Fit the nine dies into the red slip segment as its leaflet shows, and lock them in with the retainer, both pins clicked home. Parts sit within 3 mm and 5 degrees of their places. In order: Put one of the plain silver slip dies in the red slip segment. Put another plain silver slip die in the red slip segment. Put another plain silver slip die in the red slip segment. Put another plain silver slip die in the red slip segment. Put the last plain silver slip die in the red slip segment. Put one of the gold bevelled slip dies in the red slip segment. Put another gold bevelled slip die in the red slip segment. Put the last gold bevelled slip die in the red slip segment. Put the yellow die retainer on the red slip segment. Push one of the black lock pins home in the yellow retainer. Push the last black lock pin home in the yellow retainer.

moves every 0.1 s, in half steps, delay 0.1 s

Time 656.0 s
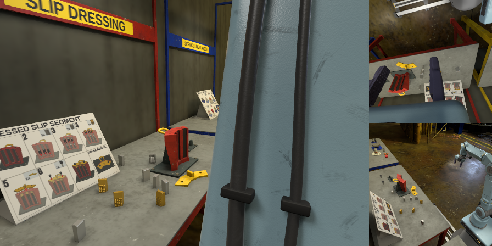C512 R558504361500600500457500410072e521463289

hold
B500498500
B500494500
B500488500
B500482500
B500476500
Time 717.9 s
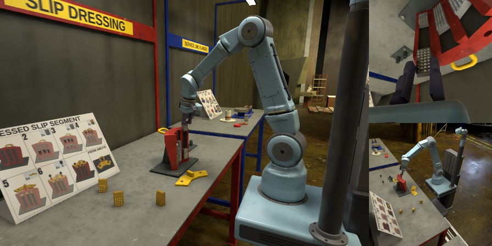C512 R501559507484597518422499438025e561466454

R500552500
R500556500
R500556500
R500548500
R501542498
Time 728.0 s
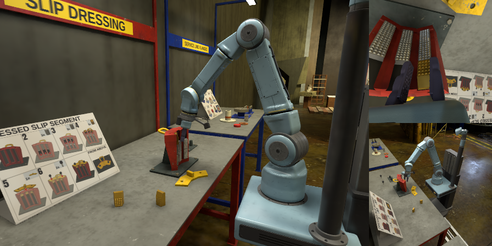C512 R498573488478598500500500400029e563467459

R507502448500518500500
R475512434500524500500
R451518430500530500500
R442518435500532500500
R439518438500534500500
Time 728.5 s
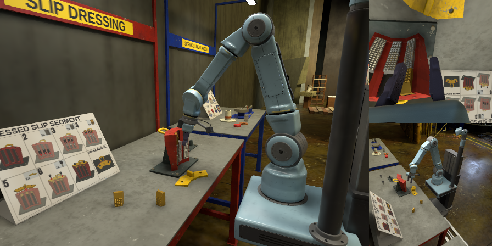C512 R500574476478597504483500401040e562466450

R438520440499538502500
R440520441499538502500
R438520440500540500500
R432522435502544501500
R427524428502548501500
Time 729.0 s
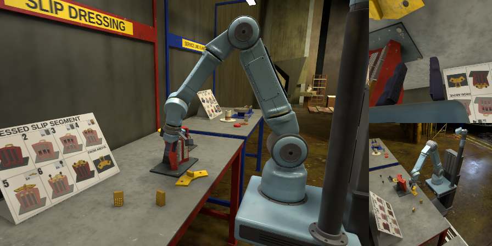C512 R482579457480597511447499415040e546470441

R421526423500552500500
R418528420500552500500
R420528422502548501500
R421528420502546501500
R424528423499540502500
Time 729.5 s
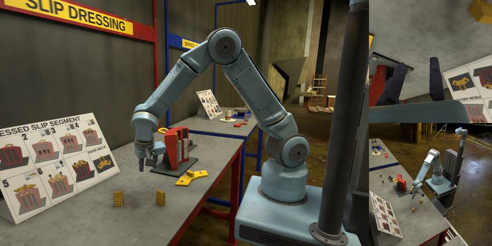C512 R460586436488597520414500448040e527483421

R432526432499532502500
R444524445500522500500
R458524457500514500500
R475522477500508500500
R489516488
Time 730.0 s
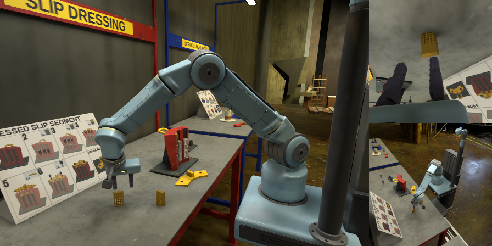C512 R443594419494597523404500474040e514498408

hold
hold
hold
hold
R497516500499504502500
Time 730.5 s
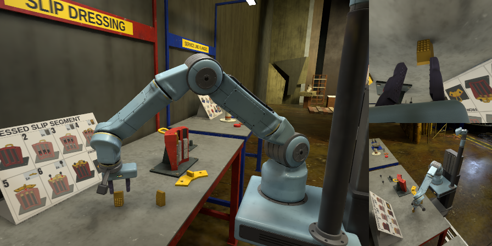C512 R442596418494597523403500475040e512501407

R496532499499506502500
R498542499500504500500
R501538498
R500530500
R500520500
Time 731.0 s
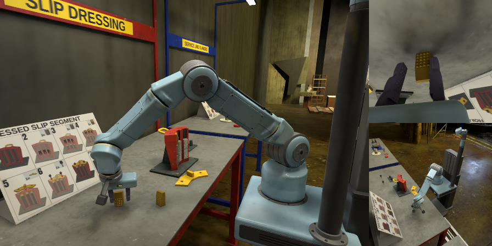C512 R442604417494597523402500478040e509505406

hold
hold
R500500500
R500500500500500500460
hold
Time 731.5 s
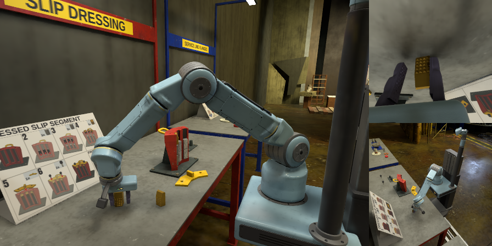C512 R442606417494597523402499478040e508506405

hold
hold
hold
hold
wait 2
R500474500
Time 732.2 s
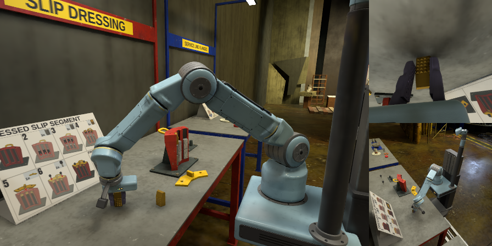C512 R442606417494597523402499478025e508506405

R502444504500498500500
R510416516500490500500
R521406531500484500500
R537408552500480500500
R547422568501476498500
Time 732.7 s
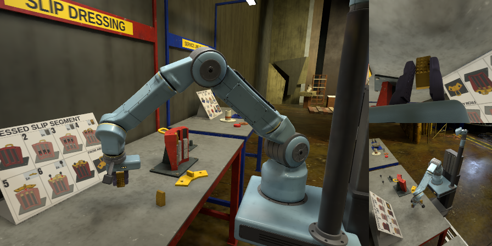C512 R445588422492597522405499469025e516496409

R553436584501472498500
R556446589500470500500
R559452591500468500500
R560456590500466500500
R560456590500466500500
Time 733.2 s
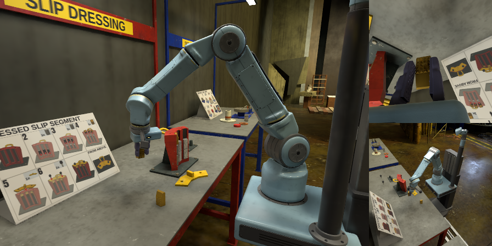C512 R460572446486597519417499444025e532478425

R560454590501466498500
R560452590501468498500
R562452591500468500500
R563452590500470500500
R561454588500472500500
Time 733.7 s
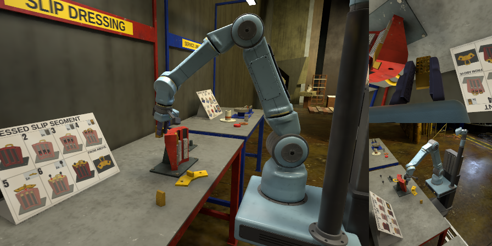C512 R477559471481597514439499421025e551468440

R560456590500474500500
R557464587500478500500
R551480579503484500500
R544500566503492500500
R531524544500496500500
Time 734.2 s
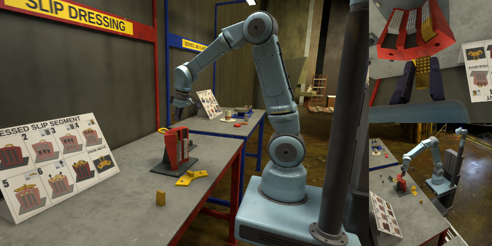C512 R493551494478597510456499410025e563465447

R516540527
R505540512
R500528503
R501512498
R501504498
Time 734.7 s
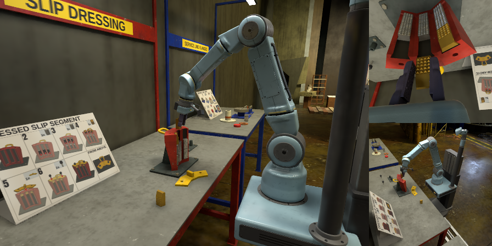C512 R496559499478597509457499410025e561466451

hold
hold
R499506502
R497514500
R498518499
R501518498
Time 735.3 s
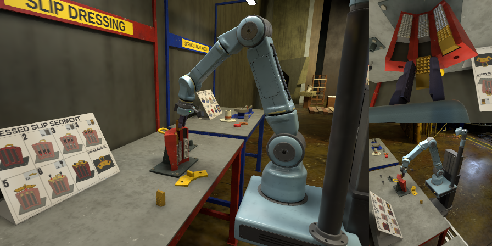C512 R496561499478597510457499410025e560467452

R502524501
R501534498
R501540498
R501540498
R501532498
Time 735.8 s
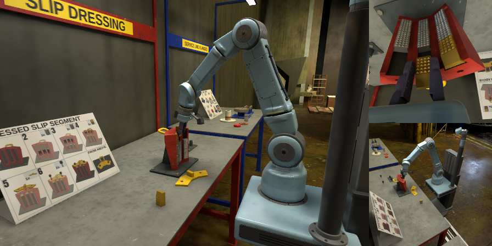C512 R495569499478597510457499410025e556468454

R501520498498500499514
R501510498500500500504
hold
hold
hold
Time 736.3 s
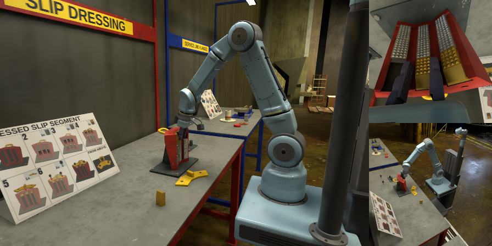C512 R496574499478597510457499410029e553470456

hold
R519494487498502499500
R539488473498506499500
R544488454500516500500
R539494439500528500511
R518502432500536500500
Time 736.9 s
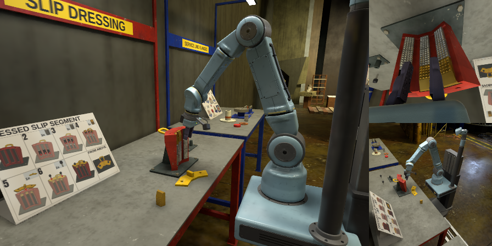C512 R502572493479597510451499413029e559467451

R500508429500540500500
R487514432501540498500
R479518435500544500500
R472520437500546500500
R467522433500552500500
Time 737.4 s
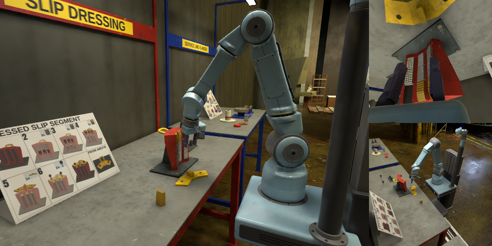C512 R502576472485597518420499440040e559465439

R463524429500560500500
R459528424500566500500
R457530417500570500500
R457530414500570500500
R454532412500572500500
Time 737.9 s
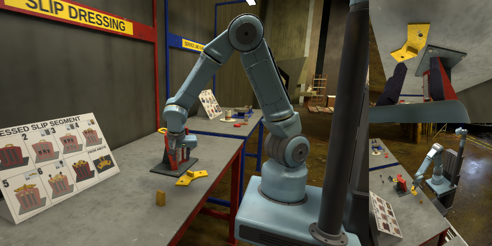C512 R491583451499597524400499496040e544471423

R454530412500568500500
R454532409499562502500
R457532417499550502500
R464530431498538499500
R473526448498524499500
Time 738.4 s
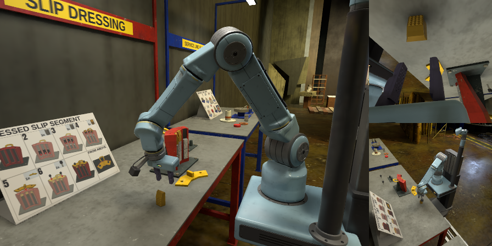C512 R478591427512597521414499551040e530485404

R483522470499512502500
R493516486
R498508496
R500502500500500500500
hold
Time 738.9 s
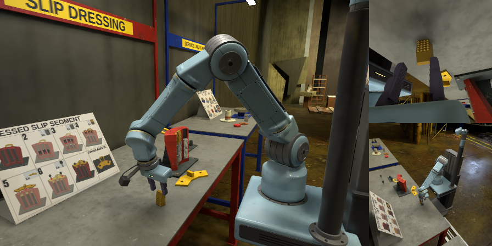C512 R475596421514597520419499558040e526490398

hold
R497516500500502500500
R497532500500504500500
R497540500500504500500
R500536500
R500530500
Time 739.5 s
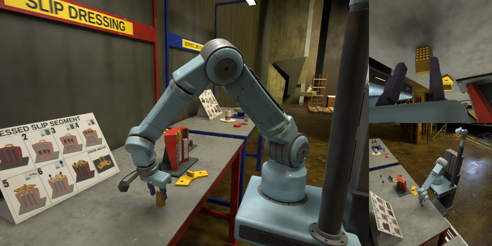C512 R475601421514597520420499560040e523494397

R500520500
hold
hold
R498500499500500500460
hold
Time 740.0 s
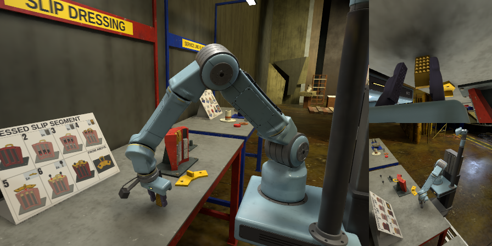C512 R475606421514597520420499560040e521496397

R500500500
hold
hold
hold
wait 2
R500474500
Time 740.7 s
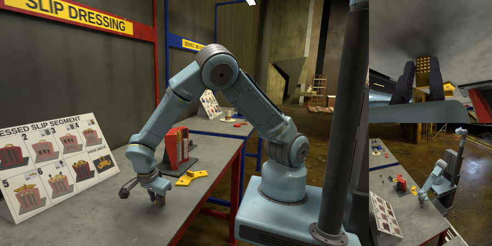C512 R475606421514597520420499560025e521496397

R502448501
R511428512
R521418525500498500500
R539418546500488500500
R556430563500476500500
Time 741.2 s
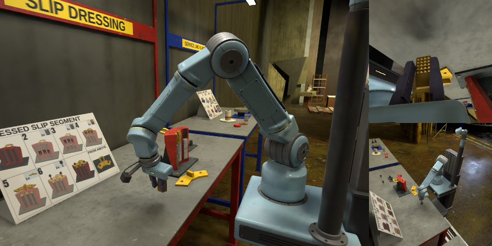C512 R476594423514597520420499560025e529487400

R565442578501464498500
R570454585501458498500
R567464588501454498500
R563466593501448498500
R554466598501444498500
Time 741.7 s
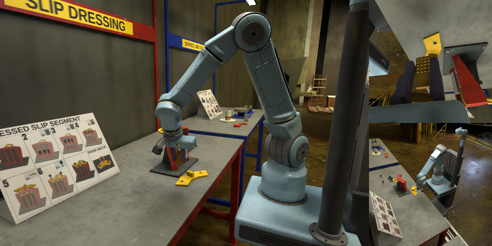C512 R494577445506597523404499529025e547471416

R540466602500444500500
R525466604500446500500
R515464604503448500500
R501466601503452500500
R493468601500454500500
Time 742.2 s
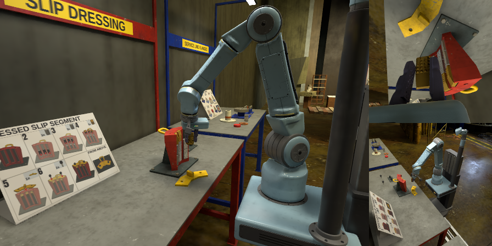C512 R504567472494597523402499478025e562464433

R489472600500458500500
R487472602502462501500
R489476590502468501500
R491484573501476498500
R493492552502486501500
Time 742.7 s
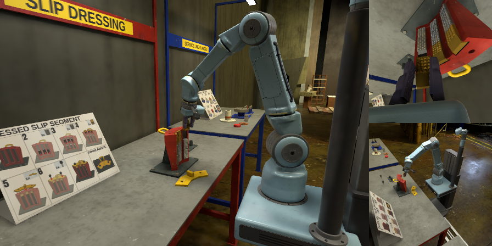C512 R502560499486597519417499444025e559466443

R495502530502494501500
R498504514
R499502504
hold
hold
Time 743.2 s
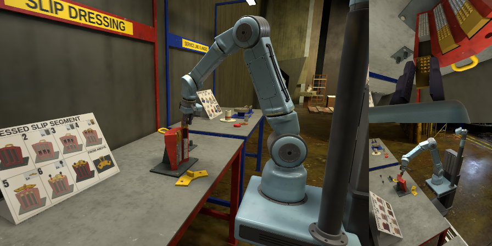C512 R501560507484597519421499438025e556467447

hold
R500508500
R500514500
R500518500
R500518500
R502526501
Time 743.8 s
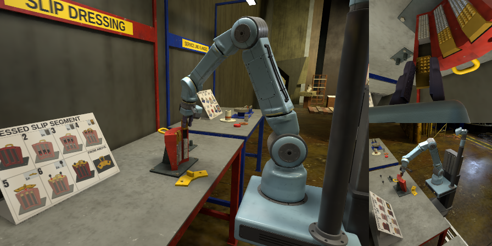C512 R501562507485597519421499438025e554468448

R503534500498500499500
R502538501
R502540501
R500532500
R501520498500502500515
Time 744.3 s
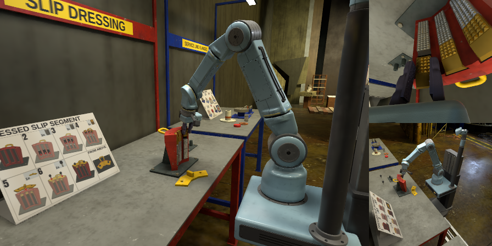C512 R501572508484597518422499438025e550470451

R501508498500500500504
hold
hold
hold
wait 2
R507492485
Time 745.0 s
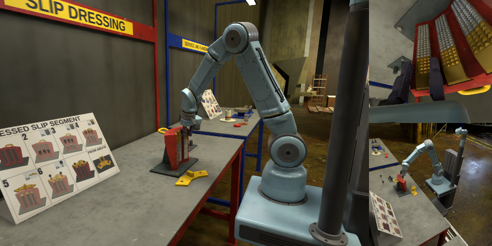C512 R501574507484597518422499438029e548471452

R514486465
R516498435495498496500
R515520411491496492503
R510542398486492488500
R508556394483490486497
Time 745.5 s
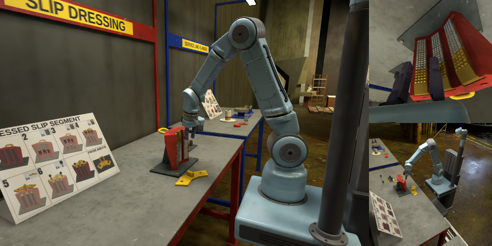C512 R503574497486598516422499437029e552468446

R507566411486492486500
R505570429488492487500
R503568456489494491500
R503566474492496494500
R503548490495498496500
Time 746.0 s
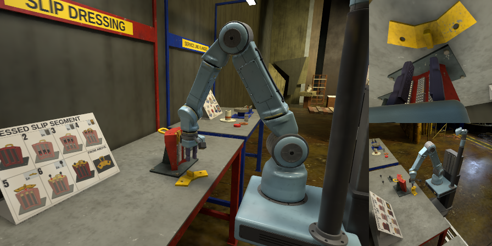C512 R505592472498600502428500431028e541473445

R500530497
R500514500
hold
hold
hold
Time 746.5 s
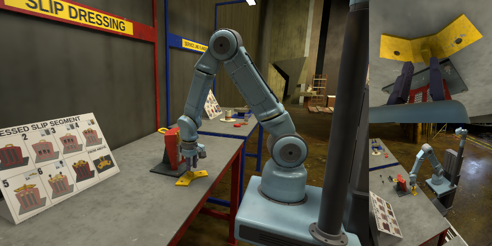C512 R506600471500600500428500430028e535477448

R498514499
R498526499
R498532499
R500528500
R500522500
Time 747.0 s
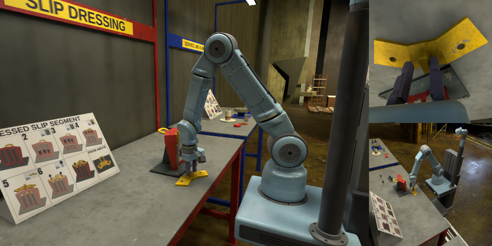C512 R505605471500600500428500430028e532479450

R500514500
hold
hold
R500500500500500500472
hold
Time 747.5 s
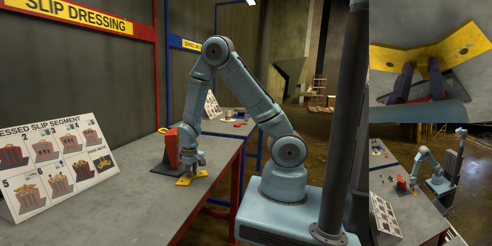C512 R505608471500600500428500430028e529481452

hold
hold
hold
hold
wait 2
R500472500
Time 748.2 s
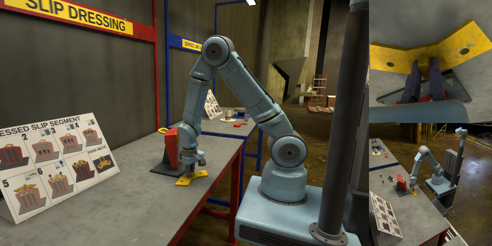C512 R506608471500600500428500430014e530481452

R500438500
R501404498
R498382499
R497372503
R495372509
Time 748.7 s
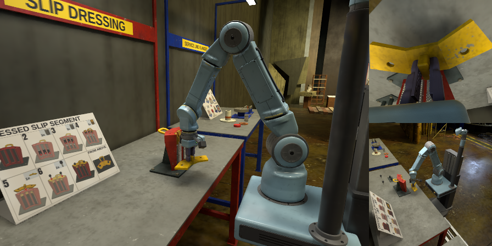C512 R505590471500600500428500430014e543472443

R488384524500496500500
R481400539500490500500
R468422559500482500500
R460448576500474500500
R450474591500468500500
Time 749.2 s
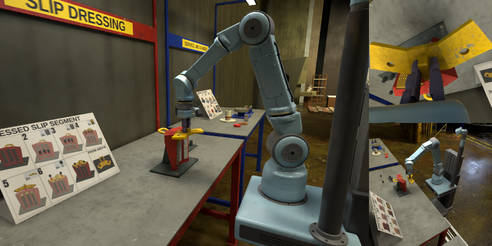C512 R500560481500600500436500423014e558466442

R449492598500466500500
R456502586500474500500
R467508567500484500500
R479510540
R490512518e479510506
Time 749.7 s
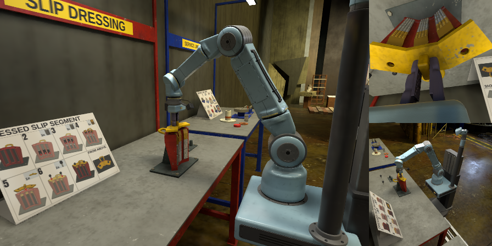C512 R489559502500600499455499410014e544473453

R497506503502500501500
hold
hold
hold
R501500498500500497500
R501504498
